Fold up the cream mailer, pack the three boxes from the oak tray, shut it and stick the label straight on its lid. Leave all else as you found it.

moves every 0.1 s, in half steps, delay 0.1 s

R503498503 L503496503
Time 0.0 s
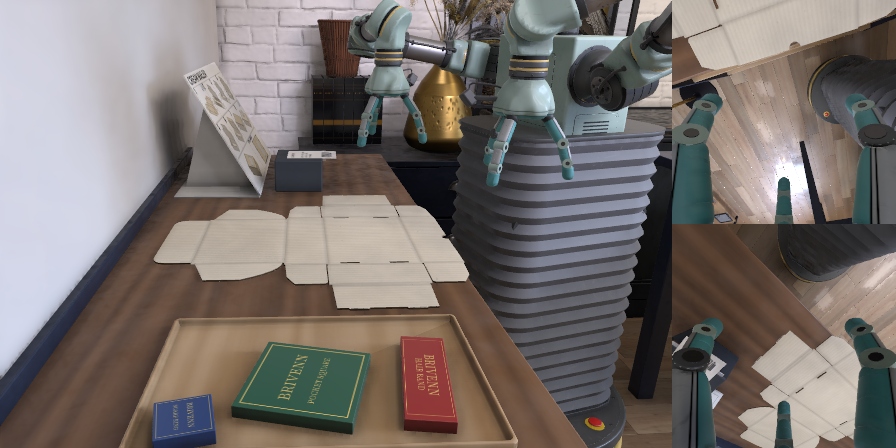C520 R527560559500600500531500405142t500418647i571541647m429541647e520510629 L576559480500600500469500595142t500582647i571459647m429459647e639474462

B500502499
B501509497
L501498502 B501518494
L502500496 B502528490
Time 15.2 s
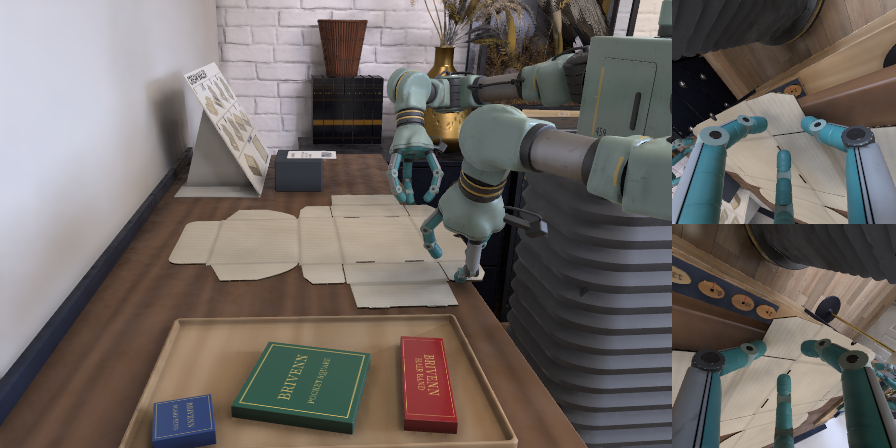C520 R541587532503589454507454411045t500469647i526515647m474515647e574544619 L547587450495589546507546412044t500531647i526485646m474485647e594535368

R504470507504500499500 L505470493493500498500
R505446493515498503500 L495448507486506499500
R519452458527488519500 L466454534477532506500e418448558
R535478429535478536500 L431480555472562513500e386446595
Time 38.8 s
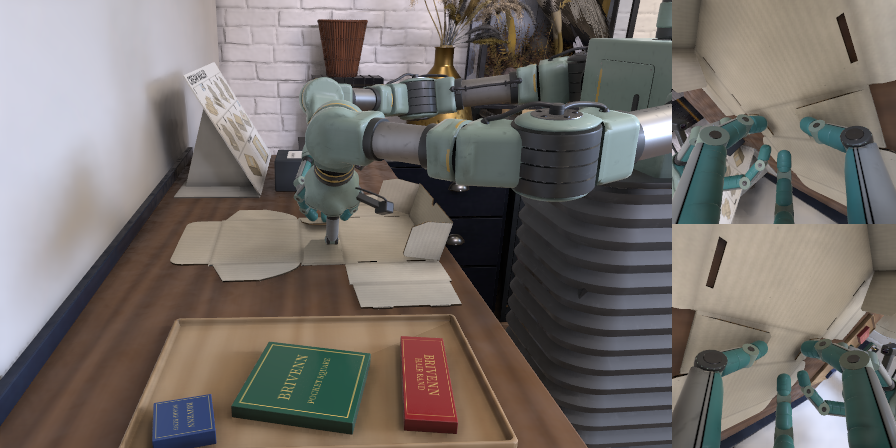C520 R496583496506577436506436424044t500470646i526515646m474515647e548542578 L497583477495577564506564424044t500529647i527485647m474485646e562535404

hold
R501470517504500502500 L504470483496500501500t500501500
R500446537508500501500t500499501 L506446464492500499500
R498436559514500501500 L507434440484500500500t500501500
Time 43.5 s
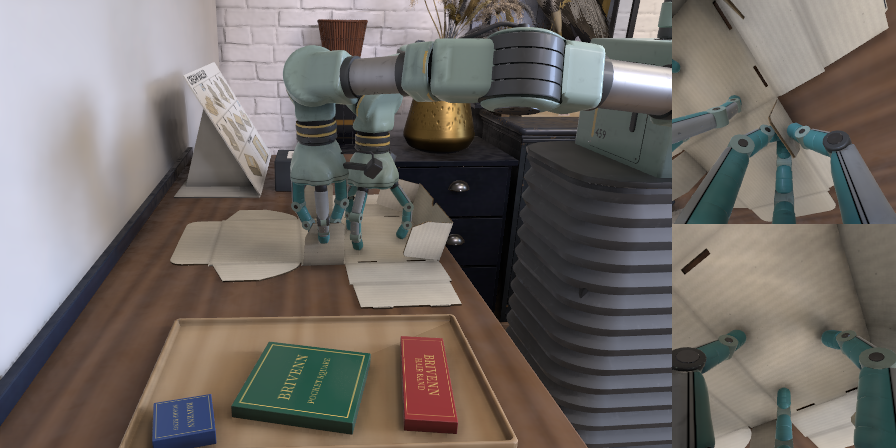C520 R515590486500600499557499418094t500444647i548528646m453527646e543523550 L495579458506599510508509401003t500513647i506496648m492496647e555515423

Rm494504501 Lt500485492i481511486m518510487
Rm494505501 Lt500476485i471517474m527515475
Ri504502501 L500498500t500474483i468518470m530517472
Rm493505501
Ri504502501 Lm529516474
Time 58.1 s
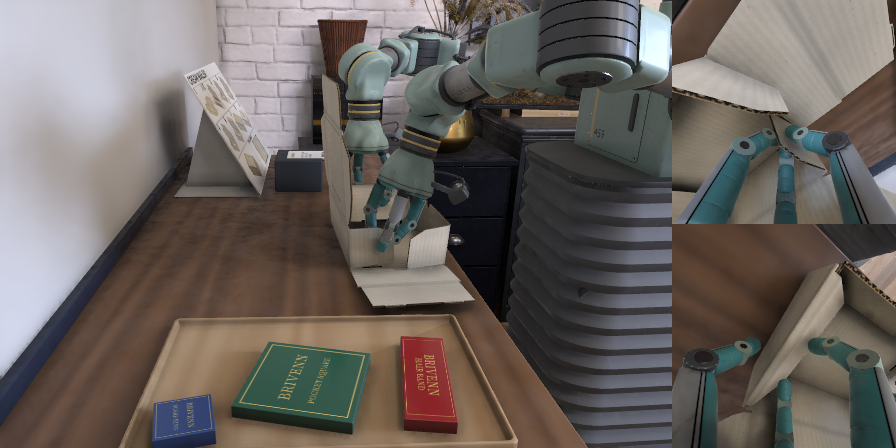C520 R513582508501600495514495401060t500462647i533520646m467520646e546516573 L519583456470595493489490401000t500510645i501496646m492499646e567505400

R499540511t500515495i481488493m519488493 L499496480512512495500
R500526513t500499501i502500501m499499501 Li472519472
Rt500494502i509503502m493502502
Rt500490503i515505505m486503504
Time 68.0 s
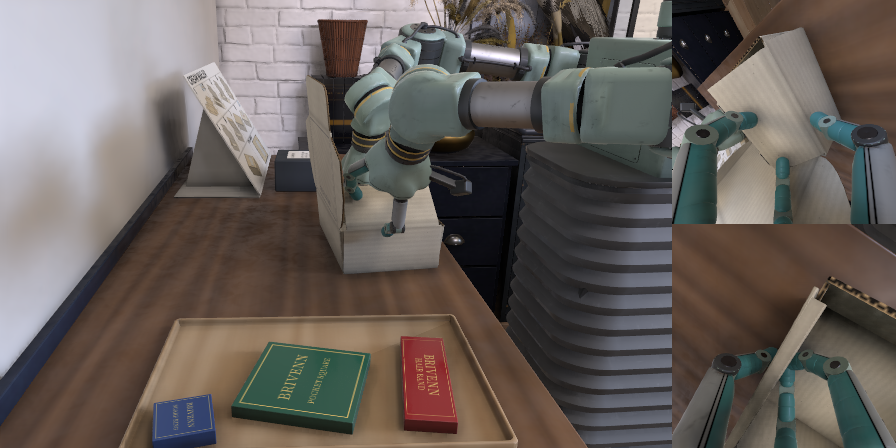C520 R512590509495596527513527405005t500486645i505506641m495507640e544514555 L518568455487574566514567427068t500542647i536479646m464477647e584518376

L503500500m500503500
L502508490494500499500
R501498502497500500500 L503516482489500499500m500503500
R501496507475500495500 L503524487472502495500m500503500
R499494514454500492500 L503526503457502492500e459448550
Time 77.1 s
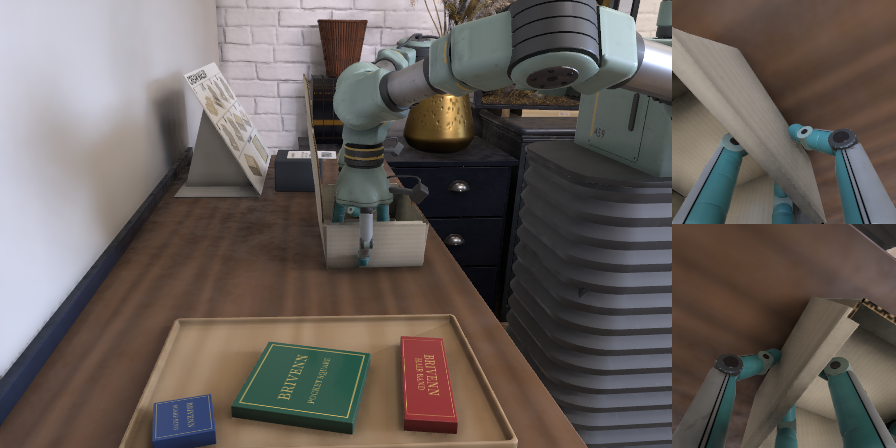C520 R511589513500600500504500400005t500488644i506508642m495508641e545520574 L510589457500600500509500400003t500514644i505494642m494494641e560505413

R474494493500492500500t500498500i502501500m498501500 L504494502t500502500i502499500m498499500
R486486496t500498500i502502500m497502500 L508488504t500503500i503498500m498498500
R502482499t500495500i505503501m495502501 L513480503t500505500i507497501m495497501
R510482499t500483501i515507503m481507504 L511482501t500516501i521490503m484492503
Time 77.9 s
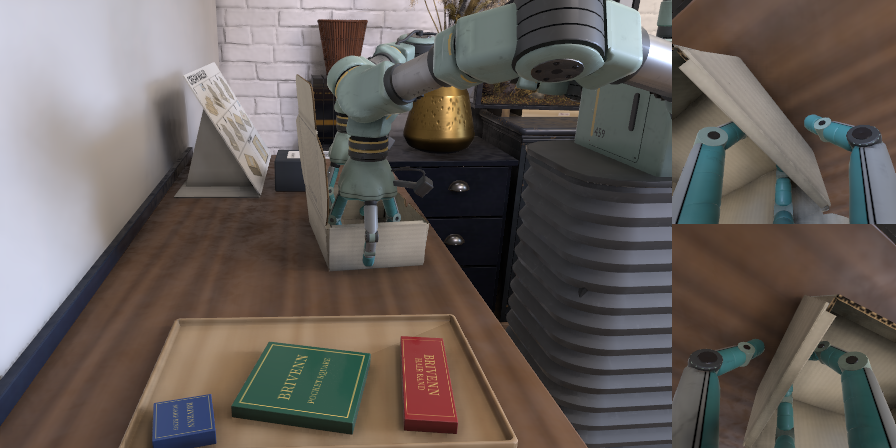C520 R507587512500600500509500400050t500463646i526517646m473517646e545518571 L512587457500600500509500400050t500537646i527483646m474484645e561503412

R500492500500498500500i503501500m498501500 L504492502
R493462495500490500500m498501500 L513462500498490501500
R486430493500482500500 L523428499498482501500i501500500m499500500
R492410496498484501500m499500500 L526408497500482500500
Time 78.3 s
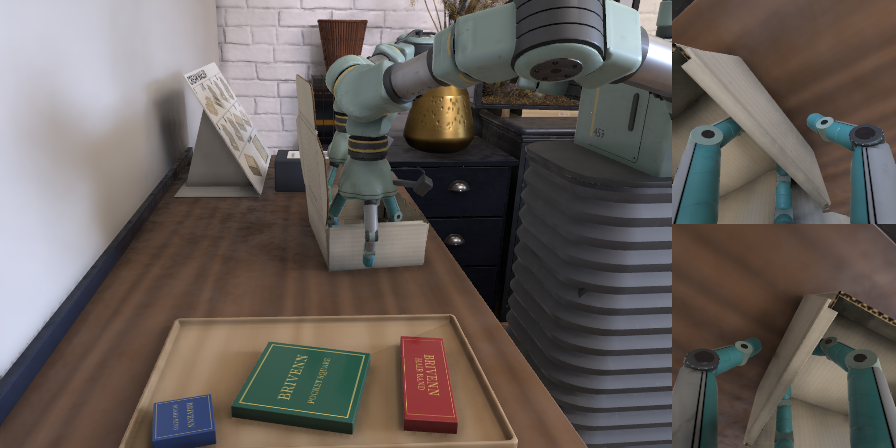C520 R507585512501600500510500401058t500463646i531518646m468519646e545517570 L512585457500600500510500400058t500538646i532481646m469481646e562502412

R504414507 L523412494
R508440522 L519440482
R504470533 L517470473500500500500
R503500531 L511500473
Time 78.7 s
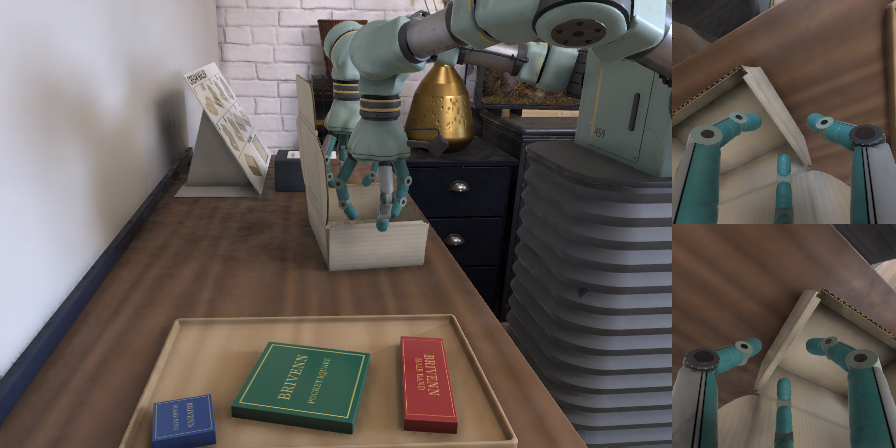C520 R506571512500600500517500402059t500463646i532518646m467519646e546508571 L516570456500600500518500402058t500538646i532481646m468481646e566493409

R501516520 L507516481
R502524509 L504524492
R503526503 L503526497
R504528502 L503528497
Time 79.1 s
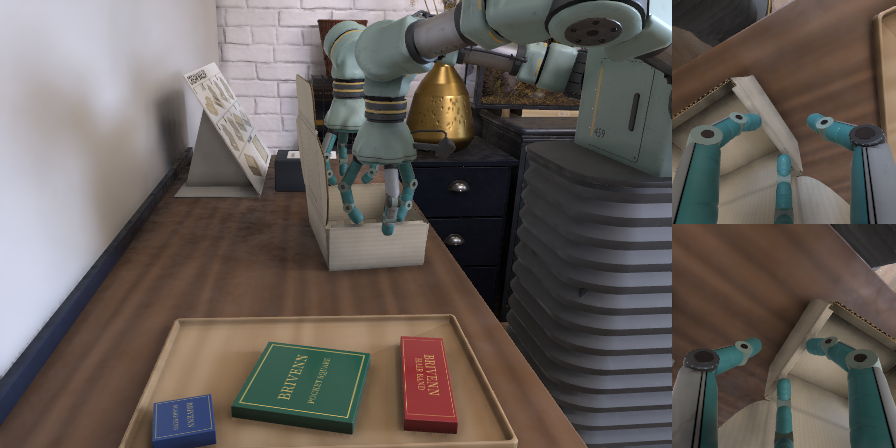C520 R505572517500600500517500402059t500463646i532518646m468519646e547509574 L517572452500600500518500402058t500538646i532481646m468482646e568493406

R503534503i501501501 L503534497m499499501
R500536503i502501502m501501501 L500536497
R500530503i503501502 L500530497i502500502
R500514503i504502503m502501502 L499514496i502499503
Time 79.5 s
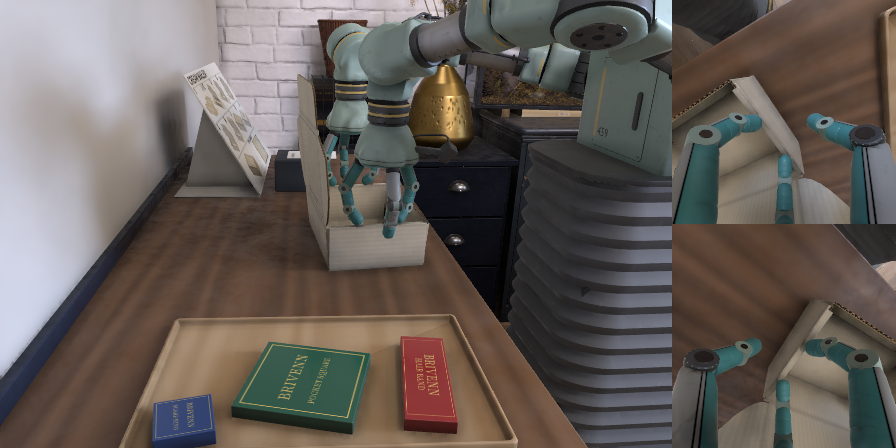C520 R506573516499600498517498402058t500463646i530518644m466518645e547510575 L518573452498600502518502402058t500538646i531482645m466482645e567495405

R500494503m503501502 L499494496i502499503m501498502e500488513
R500478503i505502504 L500478497i503499503m501498502
R503468500504498499500 L502466499i502500503m500499502
R506468501i501500500 L507466502i500501500
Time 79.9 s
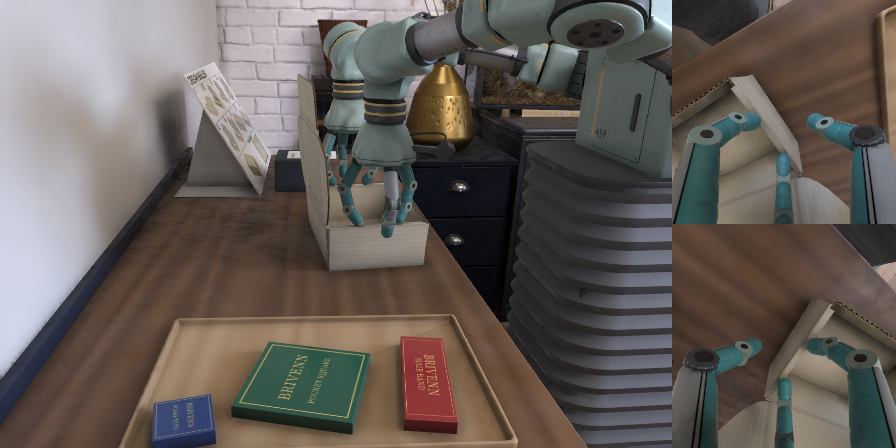C520 R505572517500600499517499401060t500463646i533520647m468519647e547509574 L517572452500600501518501402060t500538646i533480647m468480647e568493406

R510478499i498499499m499500500 Li499501499m500501499
Rm499500499 Lm500501499
Ri498499499 Li499500499
hold
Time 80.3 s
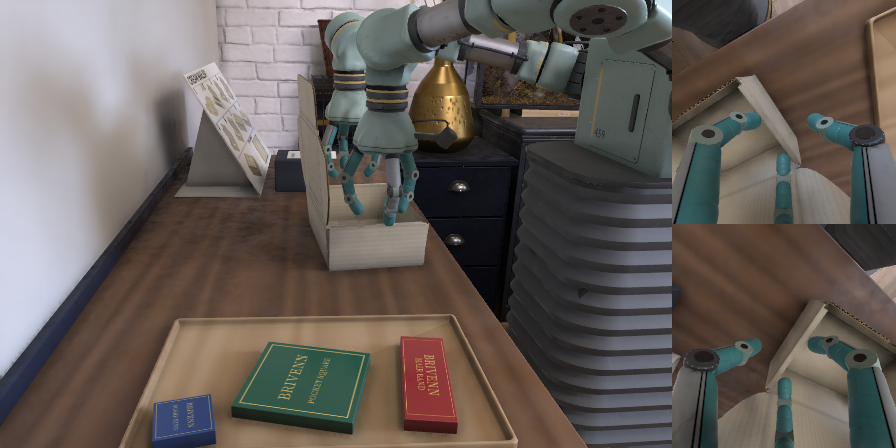C520 R506568517500600500518500402060t500463646i534519647m468519647e548506574 L518568452500600500518500402059t500538646i533481647m468481647e569490406

hold
hold
R511484525500486500500 L547488456
R518472550500472500500 L590480414
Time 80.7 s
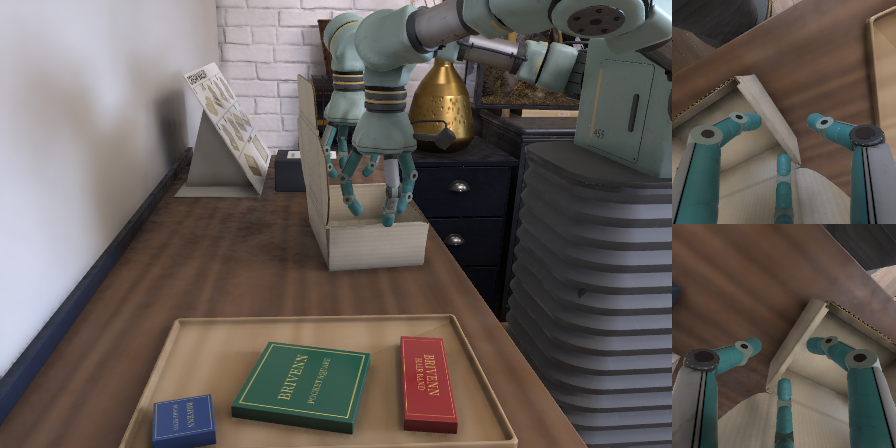C520 R506568517500600500518500402059t500463646i533519647m468519646e548506574 L517568452500600500518500402059t500538646i532481647m468481647e569491406

R524462569500460500500 L623474379
R528460568500458500500 L630474378
R525462568500458500500 L629474377e620508376
R524464569500458500500 L626474379e627534378
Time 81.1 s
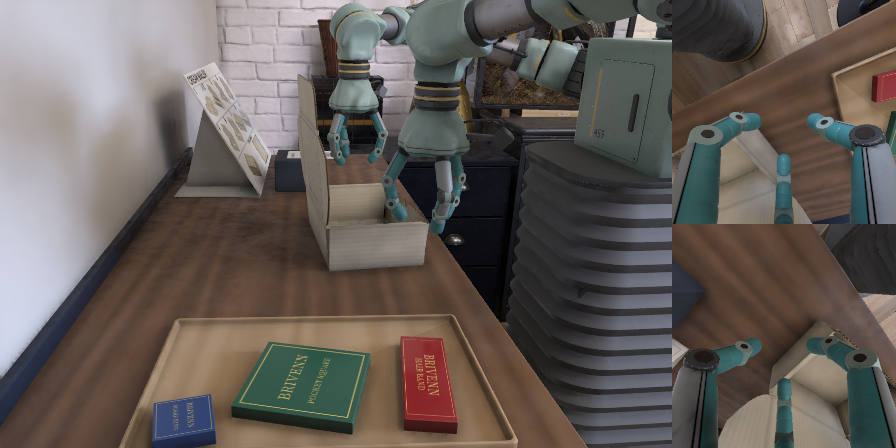C520 R509563527500600500538500407059t500463646i533519647m468519646e551502583 L535565435499600500518500402059t500538646i532481647m468481647e585487387

R522464570500458500500 L625474378e635554384
R521466566500460500500 L618476386e633568400
R516474544500474500500 L584482422
R511488522 L542490463
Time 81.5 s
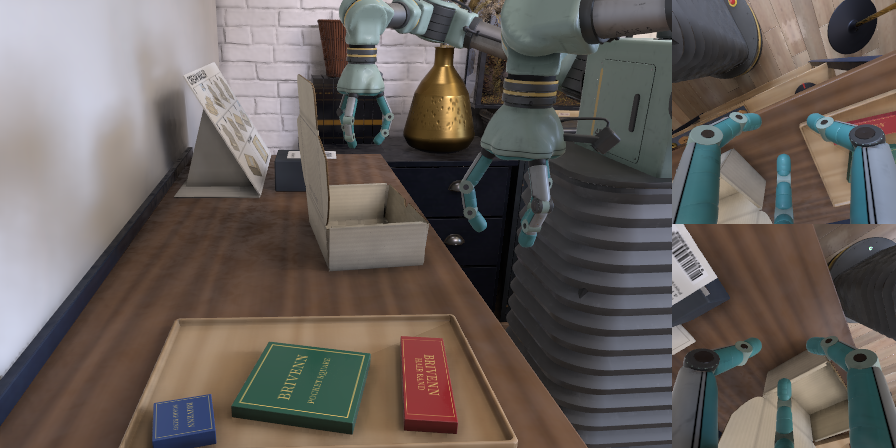C520 R512557539500600500561500420059t500463646i533519647m468519646e558498594 L558560413499600501518501402059t500538646i532481647m468481647e610495365

hold
L498498501
hold
R503496500500500500500 B500500499
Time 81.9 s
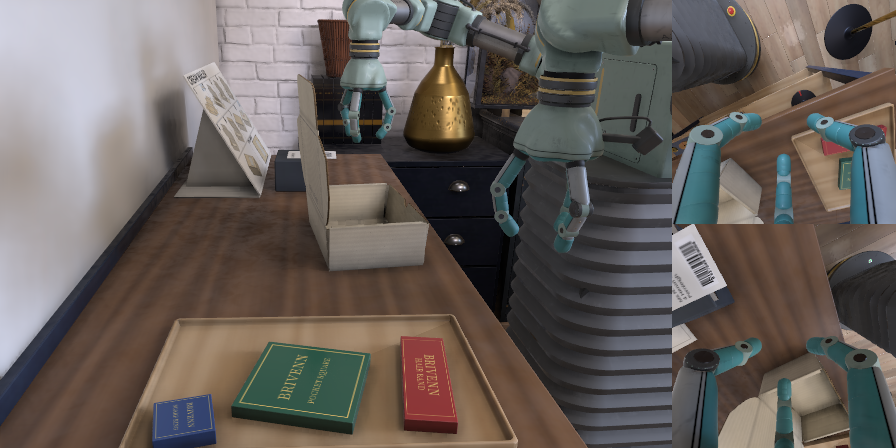C520 R513556542500600500565500424059t500463646i533519647m468519646e559498596 L563560408500600500517500402059t500538646i532481647m468481647e616498362

B500503492
B501509479
B503516464
B504523450
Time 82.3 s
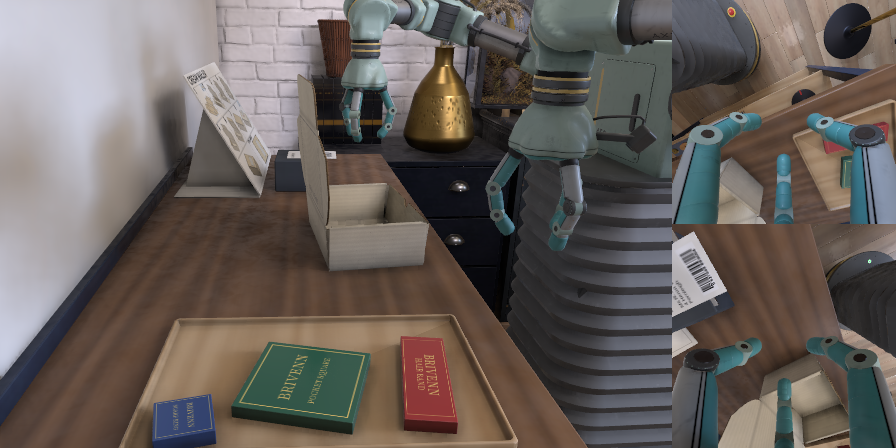C520 R515555544500600500563500422059t500463646i533519647m468519646e562497596 L561559410500600500515500401059t500538646i532481647m468481647e613498361

B505528438
B506531429
B507533425
B507534423
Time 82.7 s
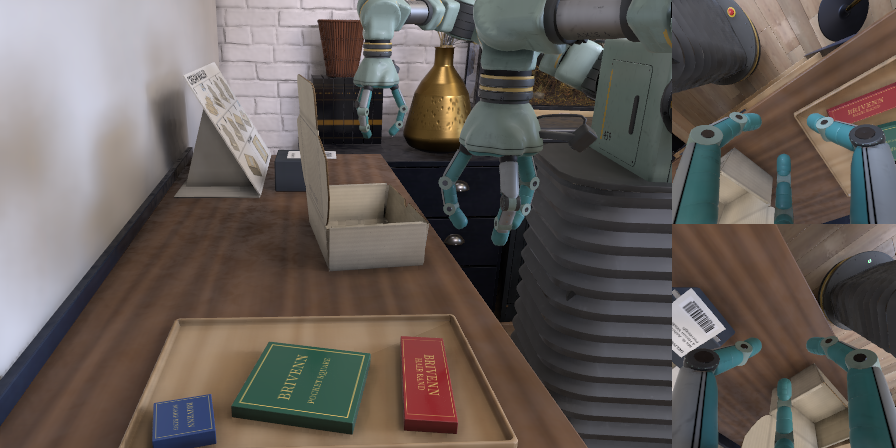C520 R522555555500600500549500413059t500463646i533519647m468519646e577497599 L546560414500600500499500400059t500538646i532481647m468481647e589498359

B507533424
B507530429
B505527438
B504522450
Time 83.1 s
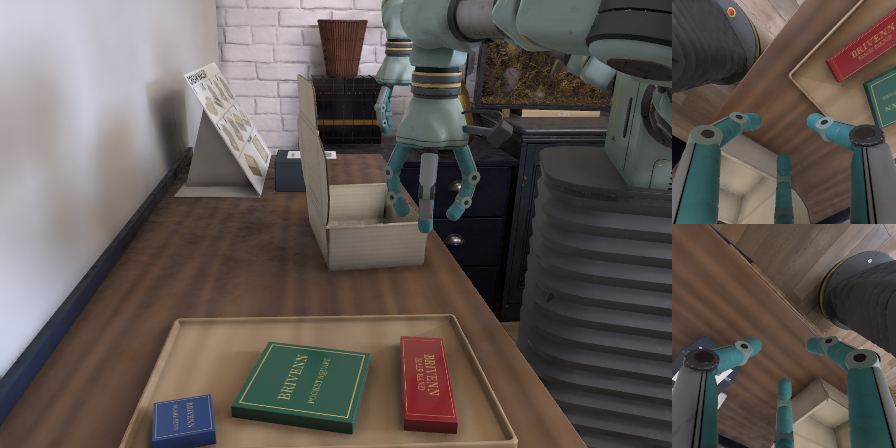C520 R534555567500600500529500404059t500463646i533519647m468519646e598497598 L528560424500600500477500403059t500538646i532481647m468481647e558498361

B503516463
B502509479
hold
hold
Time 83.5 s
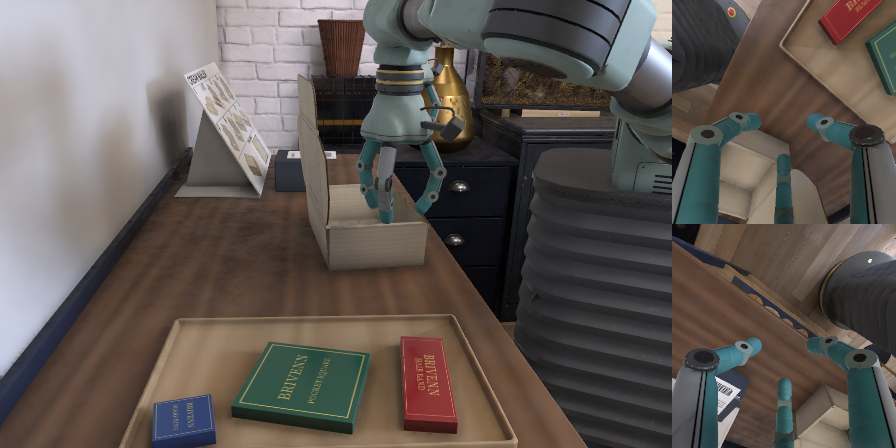C520 R542555572500600500519500402059t500463646i533519647m468519646e609497596 L519560431500600500467500406059t500538646i532481647m468481647e543498365

hold
hold
hold
L464508454500508500500t500503500i503498500m497498500e509528477
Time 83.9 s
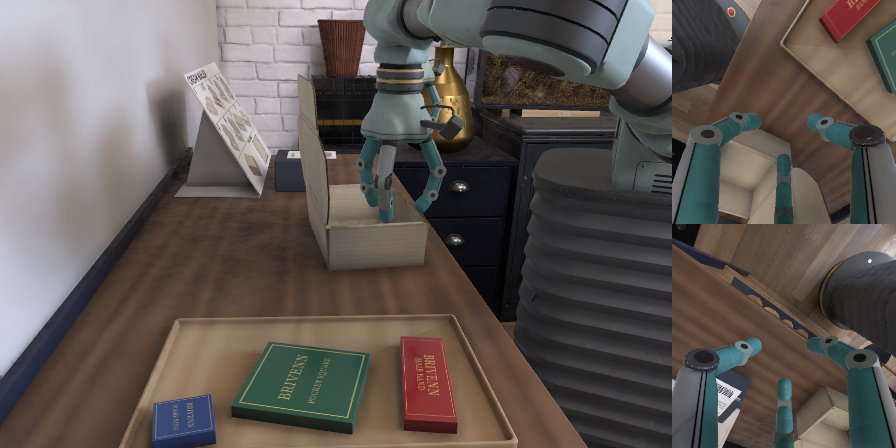C520 R542555572500600500519500402059t500463646i533519647m468519646e609497596 L520559432500600500466500406059t500538646i532481647m468481647e543498365

L430518410500516500500t500508500i507496500m493496500e521550456
L402526373500522500500e529566444
L398528366500524500500e524560457
L398528366498524501500e515548472
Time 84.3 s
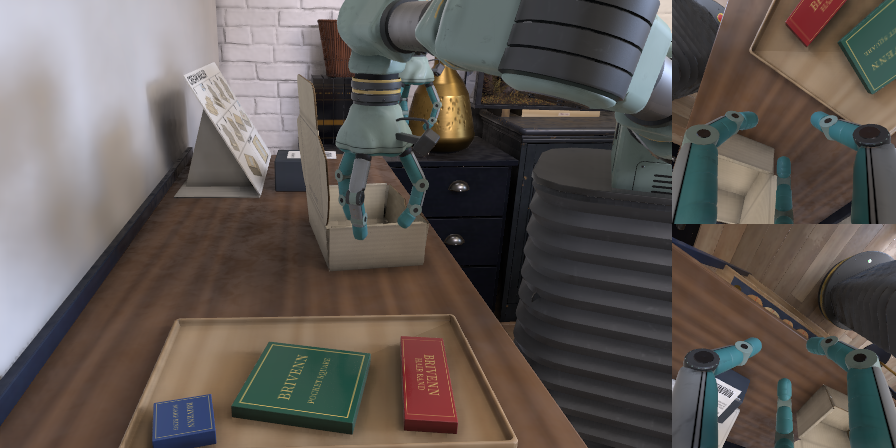C520 R542555572500600500519500402059t500463646i533519647m468519646e609497596 L510562419500600501459501409070t500544646i537478647m463478647e546506358

L398526369498524501500
L399526370497524503500
L399526370498524501500
L398526369498524501500
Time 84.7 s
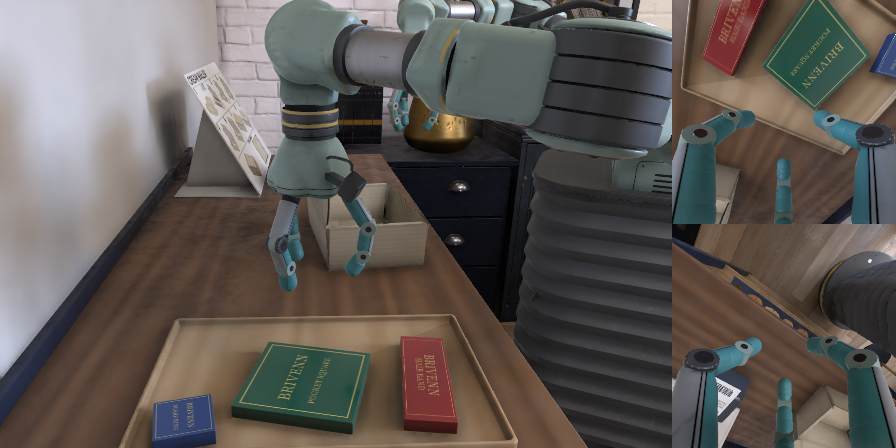C520 R542555572500600500519500402059t500463646i533519647m468519646e609497596 L491568395501600501446501416074t500546646i539477647m461477647e549513354

L401524372498522501500
L415520392498520504500
L431514414498516504500
L444510430498514504500
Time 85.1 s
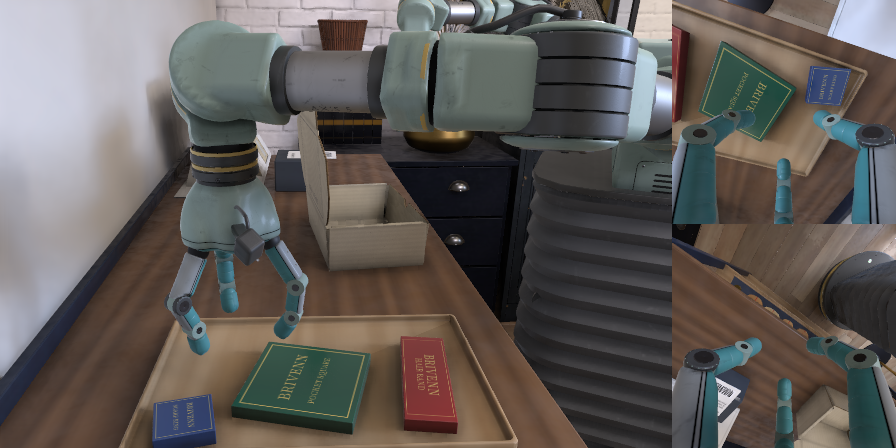C520 R542555572500600500519500402059t500463646i533519647m468519646e609497596 L474573372502600501435502424074t500546646i539477647m461477647e543513359

L453508440497512503500
L471504462
hold
hold
